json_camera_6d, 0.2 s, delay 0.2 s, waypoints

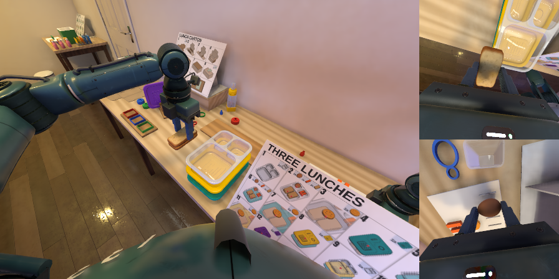R 477 246 480, 0 71 70, -71 49 -50, 50. L -81 -25 492, 0 71 70, 75 47 -47, 45. Base. Head 6 45. Camera 578, 0 -71 -70
{"right": {"position": [0.477, 0.246, 0.480], "rotation": [0.700, 0.504, -0.506, -0.715, 0.492, -0.498], "gripper": 0.050}, "left": {"position": [-0.081, -0.025, 0.492], "rotation": [0.664, -0.526, 0.531, 0.748, 0.468, -0.471], "gripper": 0.045}, "base": [0.000, 0.000, 0.000], "head": [0.098, 0.779]}

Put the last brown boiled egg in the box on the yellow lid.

{"right": {"position": [0.435, 0.159, 0.428], "rotation": [0.885, 0.331, -0.326, -0.465, 0.625, -0.627], "gripper": 0.045}, "left": {"position": [-0.081, -0.025, 0.492], "rotation": [0.664, -0.526, 0.531, 0.748, 0.468, -0.471], "gripper": 0.041}, "base": [0.000, 0.000, 0.000], "head": [0.098, 0.779]}
